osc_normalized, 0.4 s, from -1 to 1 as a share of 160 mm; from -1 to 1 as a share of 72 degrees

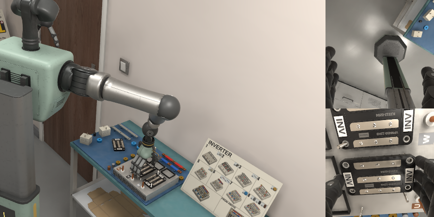R 286 -471 85, -1 0 -100, -90 43 0, 105, tips 0 -63 145, 23 59 147, 0 59 147, -23 59 147. L 438 209 547, 0 0 -100, 0 -100 0, 126, tips 0 76 145, 23 -74 147, 0 -74 147, -23 -74 147. Base. Camera -1084 -878 1239, 84 22 -49, 33 -93 14

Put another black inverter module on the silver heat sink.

[0.001, -0.006, -0.085, 0.000, 0.000, 0.000, -0.41, 0.000, 0.000, 0.000, 0.000, 0.000, 0.000, 0.000, 0.000, 0.000, 0.000, 0.000, 0.000, 0.000, 0.000, 0.000, 0.000, 0.000, 0.000, -1.00, 0.000, 0.000, 0.000, 0.000, 0.000, 0.000, 0.000, 0.000, 0.000, 0.000, 0.000, 0.000, 0.000, 0.000, 0.000]
